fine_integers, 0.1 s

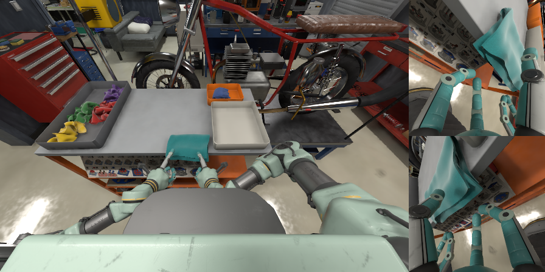R 384 12 871, 74 25 -62, -58 -20 -79, 48, tips 0 -73 148, 11 6 147, -10 6 147. L 381 165 871, 75 -23 -62, 59 -18 79, 62, tips 0 94 142, 10 -6 147, -10 -6 147. Base. Head 0 52. Camera 99 1 1489, 61 0 -79, 0 -100 0
38425,1201,87079,-18900,13515,-6587,4835,0,-7262,14792,1050,602,14662,-1033,570,14659,38096,16548,87055,18759,13794,6703,6207,0,9374,14198,996,-562,14689,-1045,-576,14682,0,0,0,0,9067

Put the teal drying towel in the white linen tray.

38428,1198,87076,-18901,13515,-6588,5222,0,-7962,14692,1044,585,14664,-1027,553,14662,38094,16545,87056,18757,13793,6704,6190,0,9381,14194,990,-545,14690,-1039,-559,14684,7,12,1,-10,9068
